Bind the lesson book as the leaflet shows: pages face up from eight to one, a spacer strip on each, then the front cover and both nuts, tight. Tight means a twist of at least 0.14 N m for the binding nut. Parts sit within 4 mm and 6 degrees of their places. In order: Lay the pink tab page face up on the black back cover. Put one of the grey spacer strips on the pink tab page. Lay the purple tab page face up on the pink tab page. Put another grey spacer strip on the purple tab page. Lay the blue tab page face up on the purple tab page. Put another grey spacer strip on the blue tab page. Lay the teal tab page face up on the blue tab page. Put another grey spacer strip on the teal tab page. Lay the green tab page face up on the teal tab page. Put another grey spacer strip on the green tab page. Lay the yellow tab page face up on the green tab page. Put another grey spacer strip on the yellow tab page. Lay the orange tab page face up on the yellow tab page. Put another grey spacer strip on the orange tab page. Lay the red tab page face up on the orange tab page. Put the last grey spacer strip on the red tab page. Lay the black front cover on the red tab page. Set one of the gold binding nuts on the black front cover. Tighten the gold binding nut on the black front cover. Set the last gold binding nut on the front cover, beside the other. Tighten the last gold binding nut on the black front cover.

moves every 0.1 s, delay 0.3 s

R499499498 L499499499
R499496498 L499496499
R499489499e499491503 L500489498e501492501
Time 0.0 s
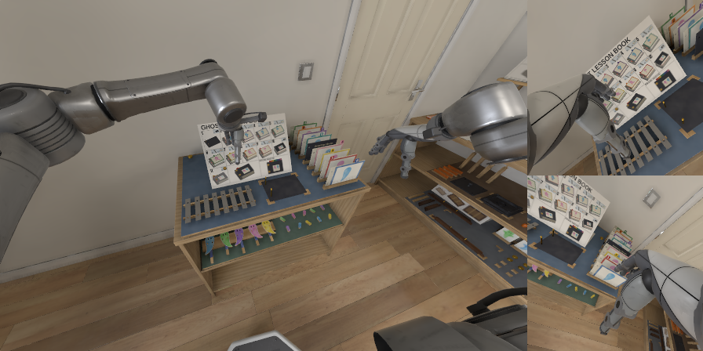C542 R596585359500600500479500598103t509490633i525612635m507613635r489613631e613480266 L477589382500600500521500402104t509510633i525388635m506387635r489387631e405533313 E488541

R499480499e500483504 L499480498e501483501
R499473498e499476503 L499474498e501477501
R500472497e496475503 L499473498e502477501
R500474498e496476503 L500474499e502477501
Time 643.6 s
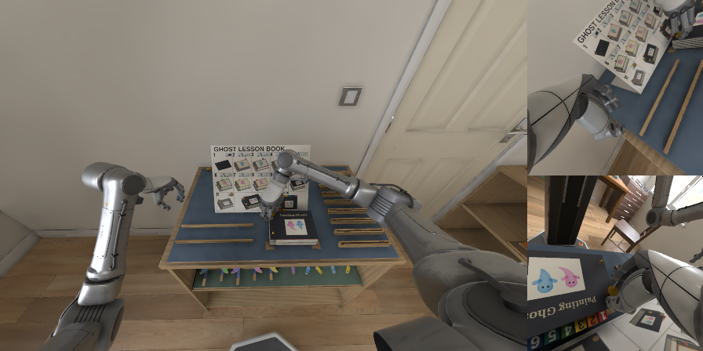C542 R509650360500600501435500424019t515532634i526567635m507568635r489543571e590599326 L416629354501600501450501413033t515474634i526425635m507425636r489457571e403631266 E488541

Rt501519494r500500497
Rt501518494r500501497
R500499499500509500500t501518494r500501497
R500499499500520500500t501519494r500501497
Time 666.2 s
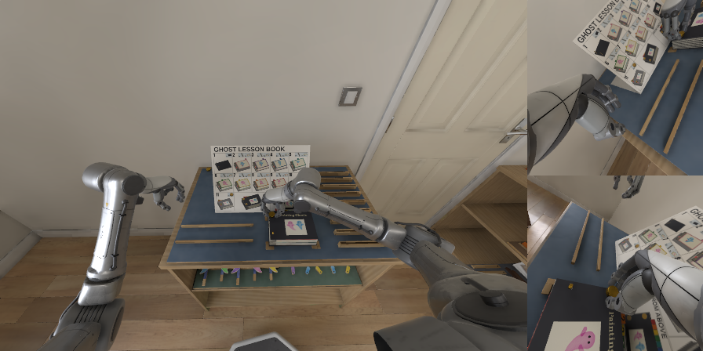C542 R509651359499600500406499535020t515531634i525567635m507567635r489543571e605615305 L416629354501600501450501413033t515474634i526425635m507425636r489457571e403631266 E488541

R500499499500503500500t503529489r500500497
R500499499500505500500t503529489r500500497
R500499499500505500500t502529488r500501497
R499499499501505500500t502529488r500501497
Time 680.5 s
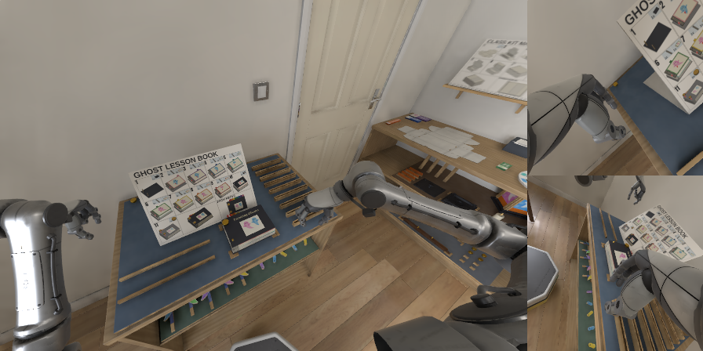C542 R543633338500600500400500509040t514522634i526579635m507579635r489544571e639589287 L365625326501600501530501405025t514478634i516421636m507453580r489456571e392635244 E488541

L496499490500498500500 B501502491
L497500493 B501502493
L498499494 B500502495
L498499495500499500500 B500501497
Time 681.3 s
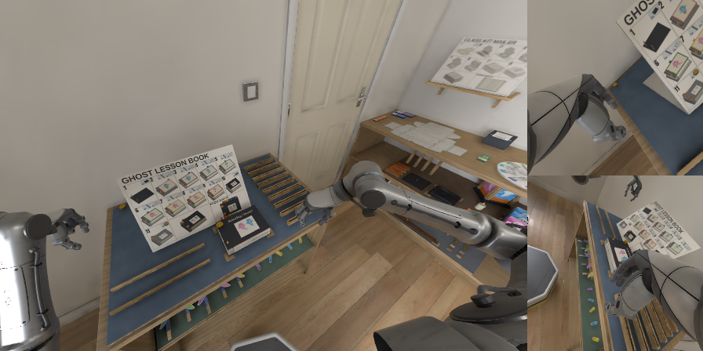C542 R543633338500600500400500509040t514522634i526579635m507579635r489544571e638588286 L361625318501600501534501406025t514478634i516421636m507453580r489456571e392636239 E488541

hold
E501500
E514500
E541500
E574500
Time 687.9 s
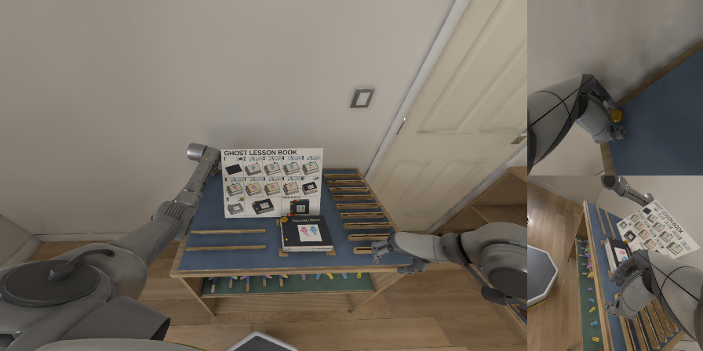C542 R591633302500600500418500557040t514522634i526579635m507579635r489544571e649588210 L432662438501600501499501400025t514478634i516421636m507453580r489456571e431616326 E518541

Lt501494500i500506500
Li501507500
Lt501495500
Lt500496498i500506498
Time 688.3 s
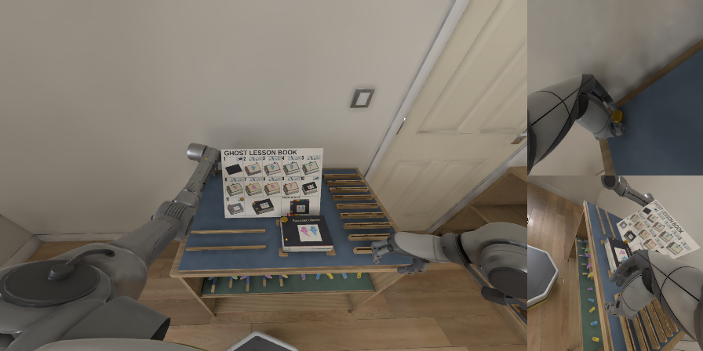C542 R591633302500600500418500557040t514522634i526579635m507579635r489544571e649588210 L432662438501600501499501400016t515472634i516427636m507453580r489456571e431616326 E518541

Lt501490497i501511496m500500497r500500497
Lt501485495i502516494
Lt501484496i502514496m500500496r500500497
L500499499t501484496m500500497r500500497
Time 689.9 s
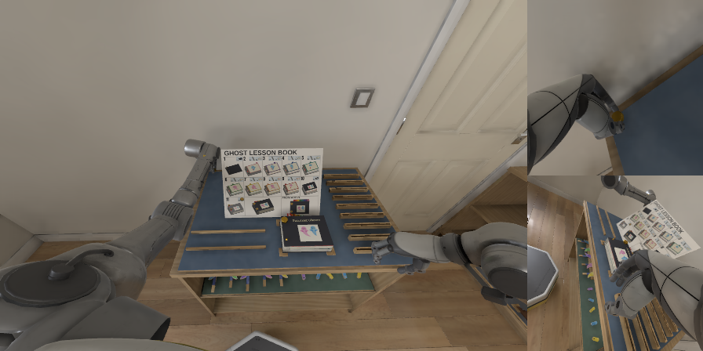C542 R591633302500600500418500557040t514522634i526579635m507579635r489544571e649588210 L430656437500600501498501400011t515469634i517432635m507452570r489455562e430615326 E518541

L487486462499508500500t501488497i502512497m500500498
L489486457499508499500t501487496i502513496r500499498
L493488453499508499500t501486496i502514496
L498490450499508499500t501486496
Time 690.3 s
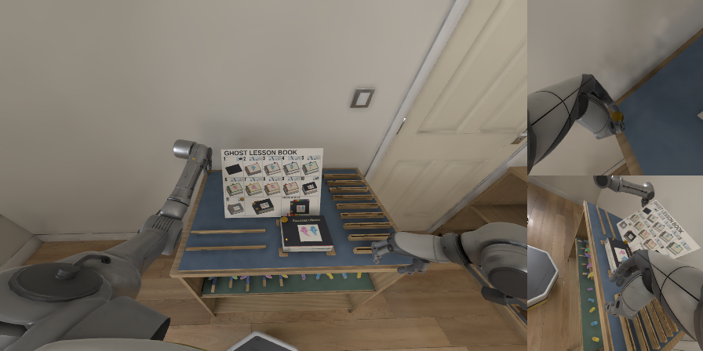C542 R591633302500600500418500557040t514522634i526579635m507579635r489544571e649588210 L426651426500600501489501401011t515469634i516432635m507452569r489454562e423622318 E518541

L502493449499508500500t501486496
L506494449499507500500t501486496e493518467
L508495449498506499500t501486496
L508495449498506499500t501486496
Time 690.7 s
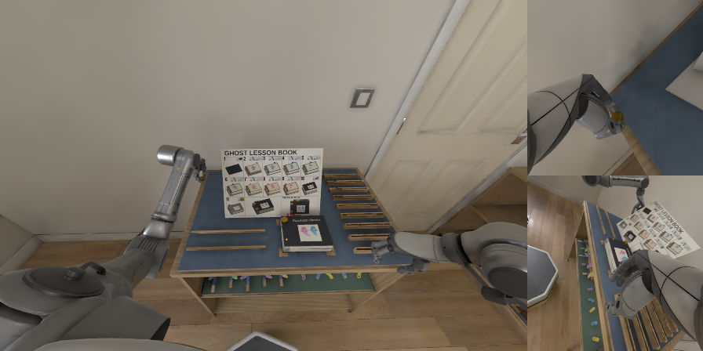C542 R591633302500600500418500557040t514522634i526579635m507579635r489544571e649588211 L424647409500600502480502402010t516468634i516432635m507452568r489453560e415630305 E518541

L507495449499506500500t501486496
L508495450499506500500t501486496
L511496450499506499500t501486496
L515497451498507499500t501486496
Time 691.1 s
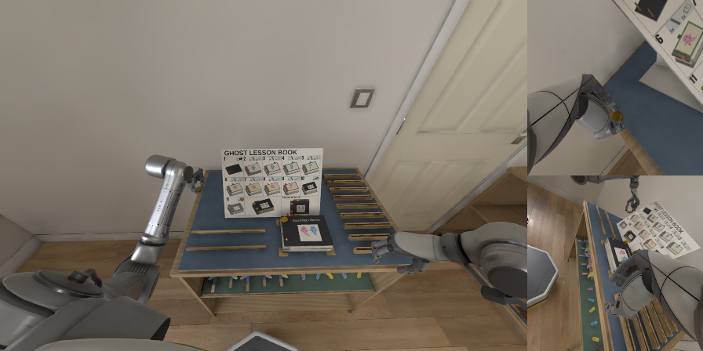C542 R591633302500600500418500557040t514522634i526579635m507579635r489544571e649588211 L426644389500600501472501404010t516468634i516432635m507452568r489453560e411637290 E518541

L520497453498508499500t501486496
L526497457499508500500t501486496e507508477
L533498463499508500500t501486496
L539499469499508499500t501486496
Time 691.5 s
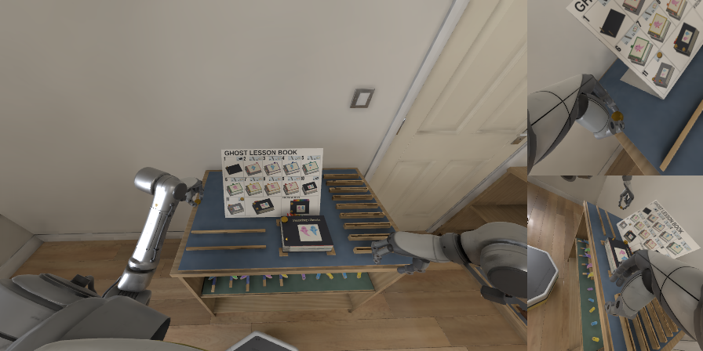C542 R591633302500600500418500557040t514522634i526579635m507579635r489544571e649589211 L432643367500600501462501407010t516468634i516432635m507452568r489453560e409641276 E518541

L544499475498508499500t501486496
L547500479499508499500t501486496
L549501483499508499500t501486496e523506502
L549501485499508499500t501486496
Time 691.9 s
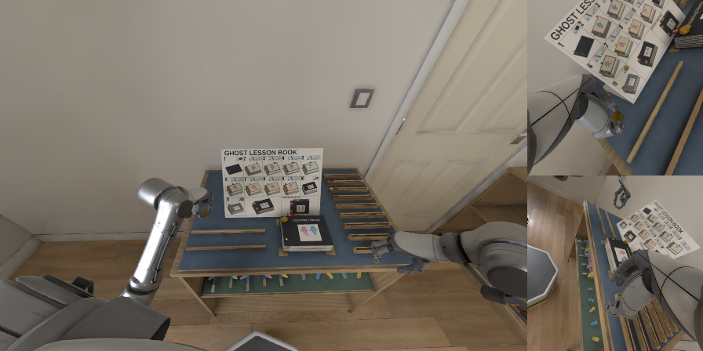C542 R591633303500600500418500557040t514522634i526579635m507579635r489544571e649589211 L444642354500600501453501412010t516468634i516432635m507452568r489453560e413645267 E518541

L549500486499508500500t501487496
L548499485500508500500t500487496
L548499485500508499500t500487497
L548499485500507499500t500487497
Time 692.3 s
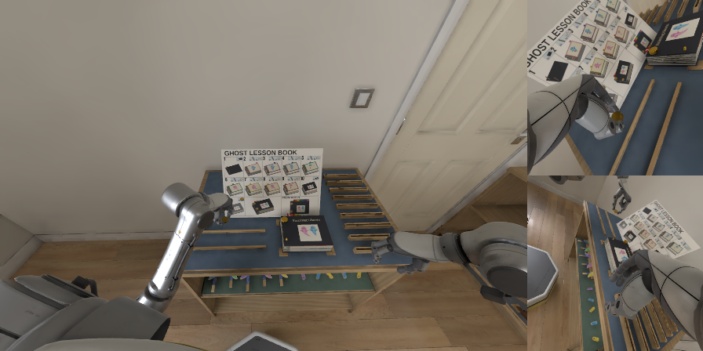C542 R591633303500600500418500557040t514522634i526579635m507579635r489544571e649589211 L466643346500600500443500418010t516468634i516432635m507452568r489453560e421647267 E518541

L548500485500507499500t500486497e512500513
L547500486500508499500t500486496
L545500486499508499500t500486496e511498516
L544500487499507499500t500486496e509496518
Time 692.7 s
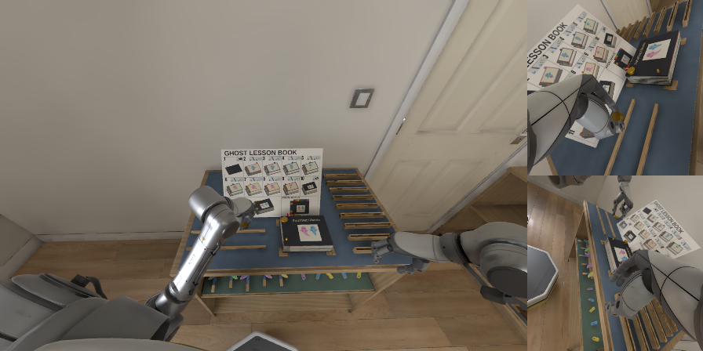C542 R591633302500600500418500557040t514522634i526579635m507579635r489544571e649589211 L483643341500600500436500423010t515468634i516433635m507452568r489453560e430649270 E518541

L539500488500506499500t500486496
L534501489500505499500t500486496e512498512
L530502492500504499500t500488496i502512496e507497514
L525505496t500487496i502513496e502496516
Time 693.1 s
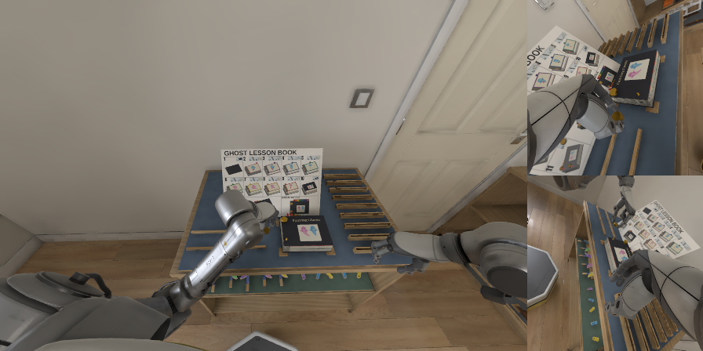C542 R591633302500600500418500557040t514522634i526579635m507579635r489544571e648589211 L504643335500600500427500431010t516468634i516432635m507452568r489453560e434648277 E518541

L519506498500501499500t500486496i502514496
L515506499t500486496
L511504499t500488497i502512496e503498505
L507503499t500492498i501508498
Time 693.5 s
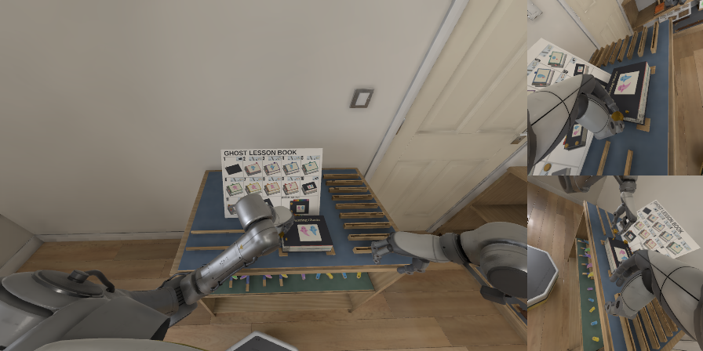C542 R591633302500600500418500557040t514522634i526579635m507579635r489544571e648589211 L515644333500600500424500435010t515468634i517433635m507452568r489453560e437646283 E518541

L502501500t500494499i501506499r500500501
Lt500494499m500500501r500501501e499499503
Lt500494499i501507498m500500502r500501502
Lt500494499
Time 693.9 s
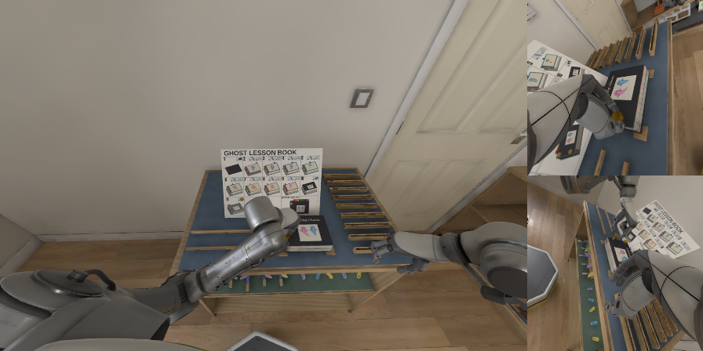C542 R591633302500600500418500557040t514522634i526579635m507579635r489544571e648589211 L521646332500600500424500435010t515468634i516432636m507452568r489453560e439646284 E518541

L499500499t500493498
L499501499t500493498i501506498
L499502499t500493498
L499503500t500493498
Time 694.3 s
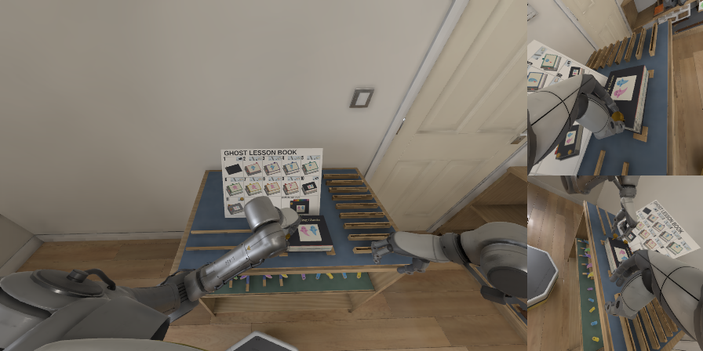C542 R591633302500600500418500557040t514522634i526579635m507579635r489544571e648589211 L521646333501600500424501435011t515469634i517433636m507452570r489454562e439645285 E518541

L499503500t500494499
L498502499t500494499
L498501499t500494499
L499501499t500493498
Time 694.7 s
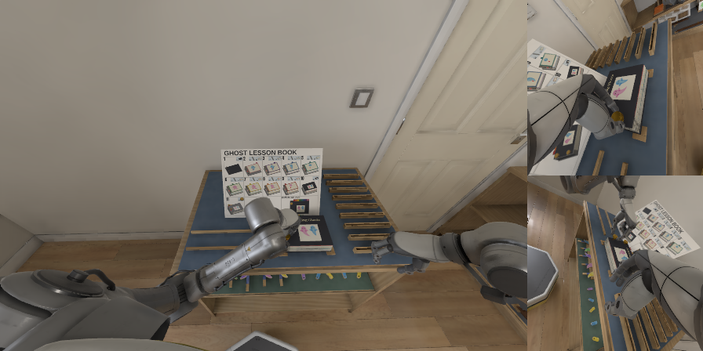C542 R591633302500600500418500557040t514522634i526579635m507579635r489544571e648589211 L521648333501600500424501435011t515469634i517432635m507452570r489454562e438646284 E518541

L499501500
L499501500
L499501500
L499501499
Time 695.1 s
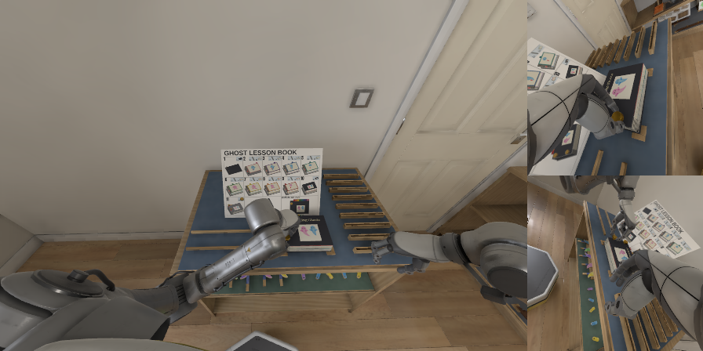C542 R591633302500600500418500557040t514522634i526579635m507579635r489544571e648589211 L521648332501600500424501435011t515469634i517432635m507452570r489454562e438646284 E518541

L499499499t500493499
Lt500493499
L498498500t500493499
Lt500493498
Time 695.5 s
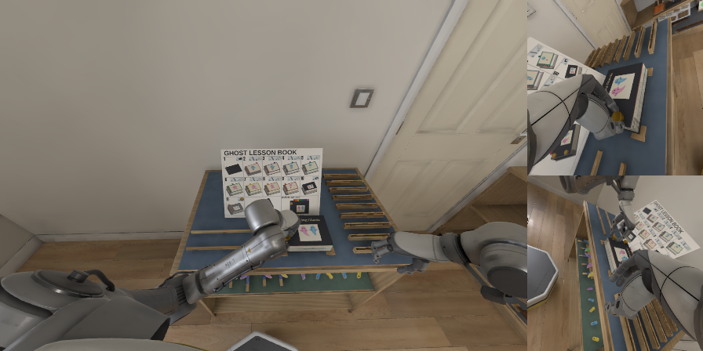C542 R591633302500600500418500557040t514522634i526579635m507579635r489544571e648589211 L521649333501600500424501435011t515469634i517432635m507452570r489454562e437646283 E518541

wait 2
L499499500500508500500t501492498i501508498
L499499500500516500500t501490498i501509498m500500499r500500499
L499499500500520500500t501488497i501510497
L499499500500520500500t501487497i501511497m500500498r500499499
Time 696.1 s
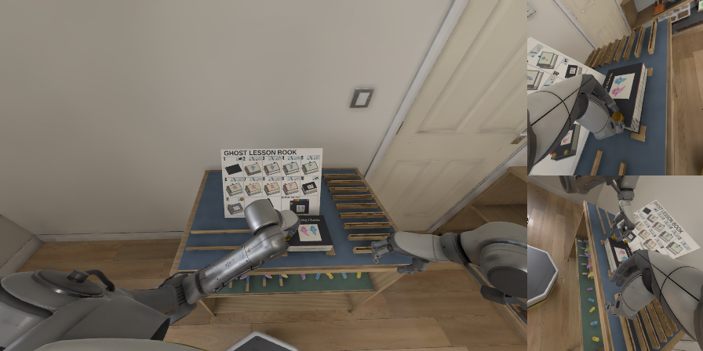C542 R591633302500600500418500557040t514522634i526579635m507579635r489544571e648589211 L521649332501600500424501435011t515469634i517432635m507452570r489454562e437646283 E518541

L499499500500520499500t501485496i501513496r500499499
L499499500500520499500t501485496i502513496
L499499500499520499500t501485496
L499499500499520500500t501485496
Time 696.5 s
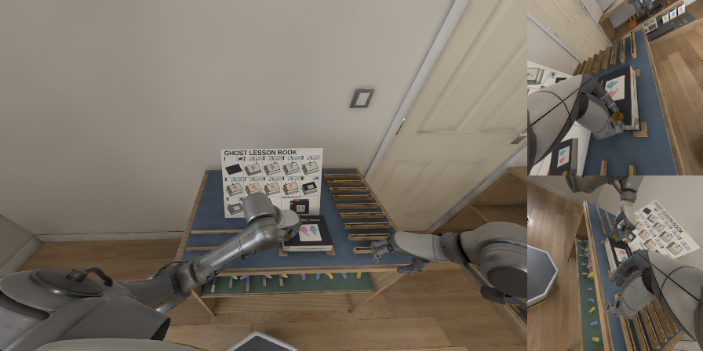C542 R591633303500600500418500557040t514522634i526579635m507579635r489544571e649589211 L521649332500600500411500455010t515469634i517433635m507452569r489454561e432643290 E518541

L499499500500520500500t501485496
L499499500500519500500t502485496
L499499500500520499500t502485496
L499499501499520499500t502485496
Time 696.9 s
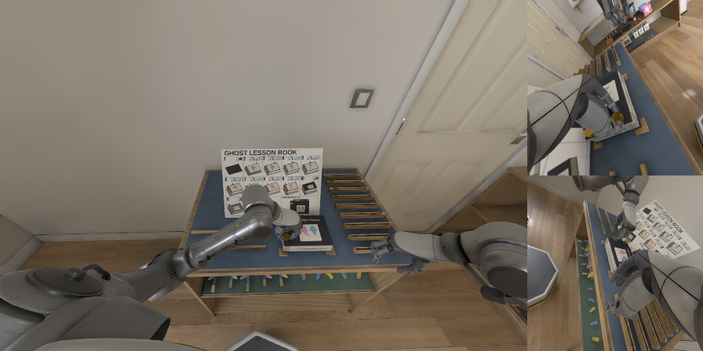C542 R591633302500600500418500557040t514522634i526579635m507579635r489544571e649589211 L521649332500600500401500485010t515469634i517433635m507452568r489453561e427639297 E518541

L499499501499520500500t502485496e500488519
L499498501500520500500
L499499500500520500500
L499499500500520500500
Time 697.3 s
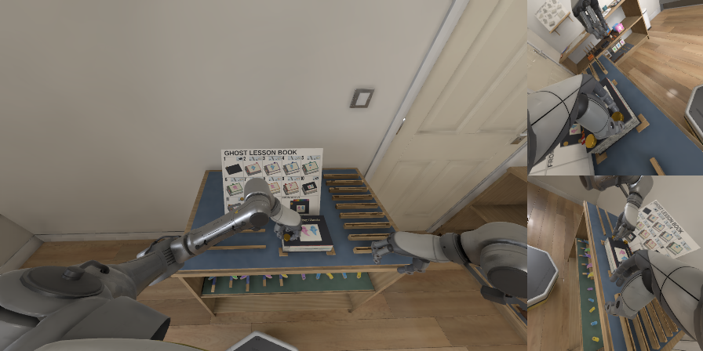C542 R591633302500600500418500557040t514522634i526579635m507579635r489544571e649589211 L521649332500600500401500513010t515469634i517433635m507452568r489453561e424633305 E518541

L499499501499520500500
L500498501499520499500
L500499501500520499500
L500499500500520500500
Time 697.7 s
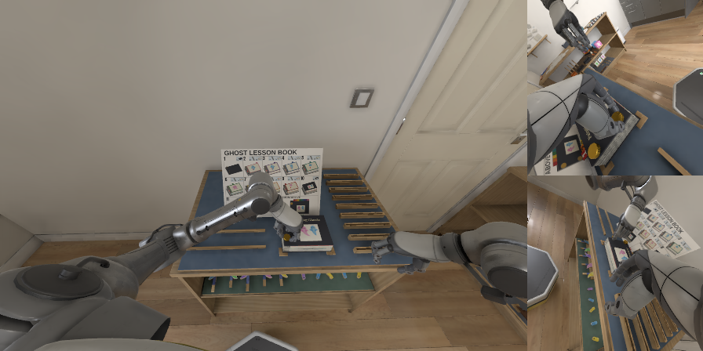C542 R591633302500600500418500557040t514522634i526579635m507579635r489544571e649588211 L521649332500600500408500540010t515469634i517433635m507452568r489453561e425628312 E518541

L500499500500520500500
L500499501500520500500
L500499501500520500500
L501499500500520500500e516490512
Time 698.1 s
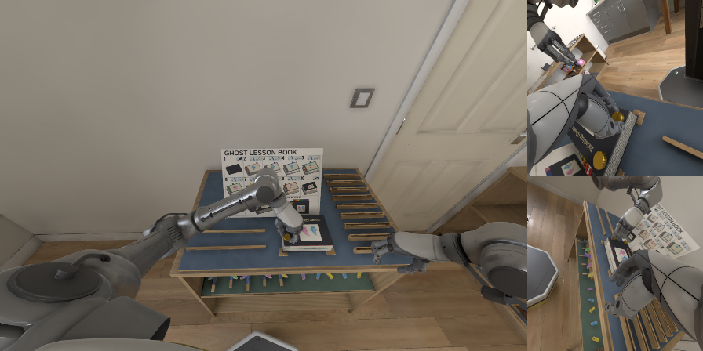C542 R591633302500600500418500557040t514522634i526579635m507579635r489544571e649588211 L521649333500600500420500561010t515469634i517433635m507452568r489453561e427623318 E518541

L501499500499520500500
L501499500499520500500
L501499500500520500500e513484517
L501499500500520500500e510478521
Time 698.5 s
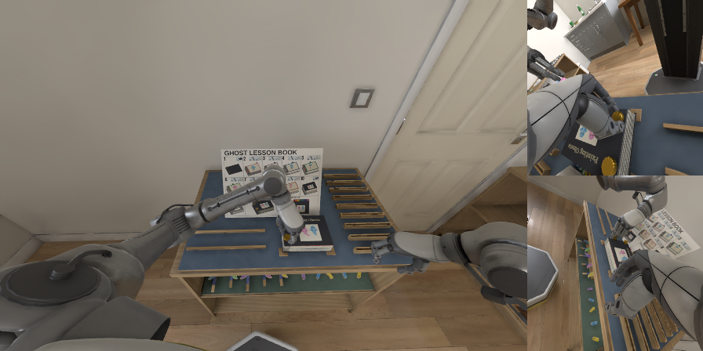C542 R591633302500600500418500557040t514522634i526579635m507579635r489544571e649588211 L520649333500600500440500580010t515469634i517433635m507452568r489453561e431619324 E518541

L500499500500520500500e510474522
L500499499500520500500e511473520
L500499499500520500500e513473519
L501499499500520500500e515473518
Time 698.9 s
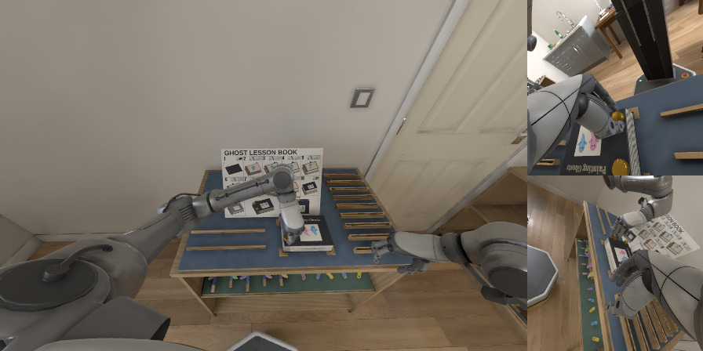C542 R591633302500600500418500557040t514522634i526579635m507579635r489544571e649588211 L521649333500600499465501594010t515469634i517433635m507452568r489453561e435613330 E518541

L501499500500520500500e516474517
L500499500500520500500e517475515
L500499499500520500500e517475513
L500499499500520500500e518475512
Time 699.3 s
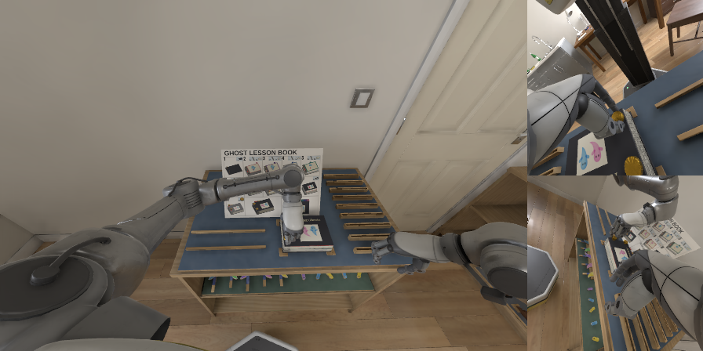C542 R591633302500600500418500557040t514522634i526579635m507579635r489544571e649588211 L520649333500600500492500600010t515469634i517433635m507452568r489453561e439602337 E518541

L500499499500520500500e519476511
L500499499500518500500e518478509
L499499500500512500500
hold
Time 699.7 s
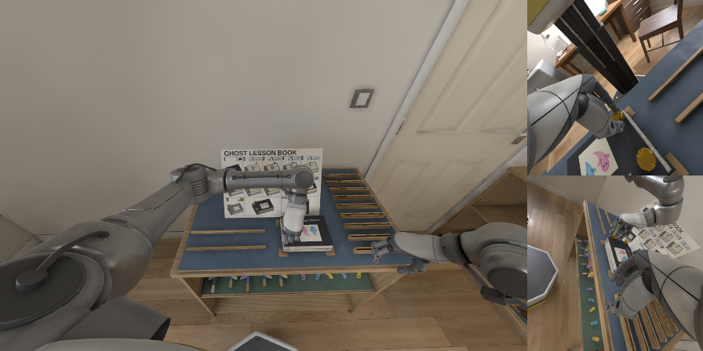C542 R591633302500600500418500557040t514522634i526579635m507579635r489544571e648588211 L521650333500600500523500597010t515468634i517432635m507452568r489453561e445592343 E518541

L499499499
Lt502488497i502512497
Lt501492498i501507498
Lt500497499i500503499
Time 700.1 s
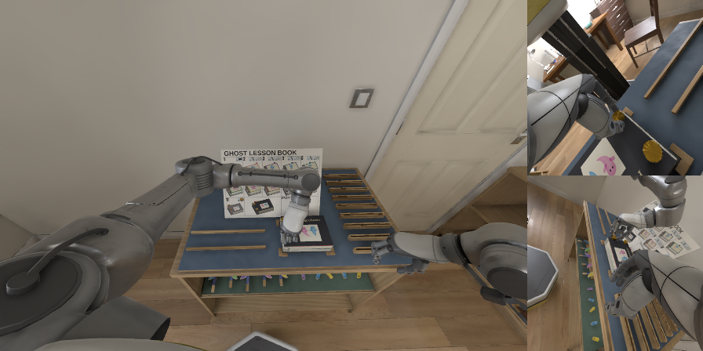C542 R591633302500600500418500557040t514522634i526579635m507579635r489544571e648589211 L521650333500600500536500593010t515468634i517432635m507452568r489453561e449587345 E518541

Lt500501500i500500499
Li500499500
Lt500501500
Li500499500
Lt500503500i500498500
Lt499506500i500494500m500501504r500501503
Lt499507500i500492500m500501507r500501506
Lm500502508r500501506
Lm499500507r500501505
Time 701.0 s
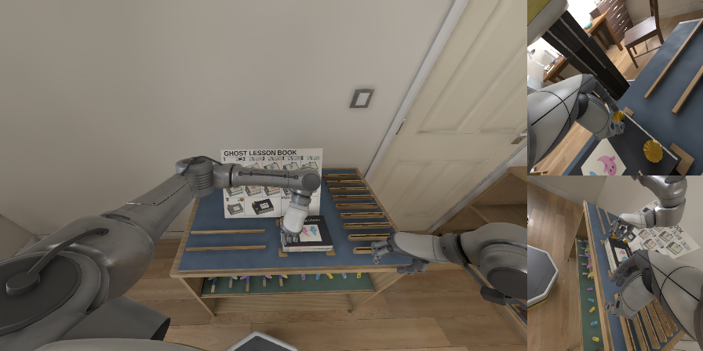C542 R591633302500600500418500557040t514522634i526579635m507579635r489544571e648589210 L521650333500600500536500593014t515471634i516430635m507452568r489453561e449587345 E518541

Lm499500505r500502504
L499499500500499500500i500499500r500502504
L499497500500494500500t500502500i500498500
L499495499500489500500m500499501r500500501
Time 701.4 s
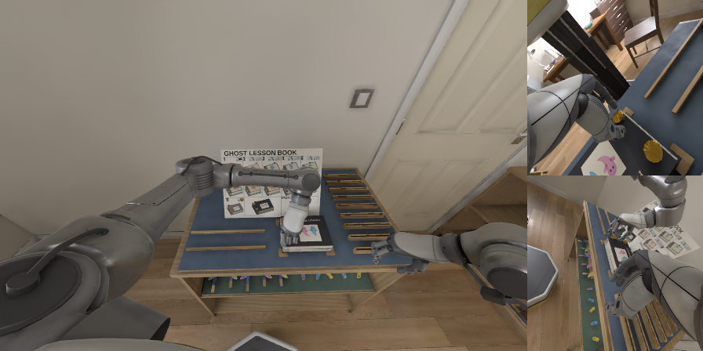C542 R591633302500600500418500557040t514522634i526579635m507579635r489544571e648589211 L521650333500600500536500593024t514478634i516421635m507454577r489455567e449587345 E518541

L499493499500484500500t499504500i499496500
L499493500500479500500t500501500i500499500
L499495500500467499500t499504500i500496500
L499498500500455499500t499506500i500494500e459506495
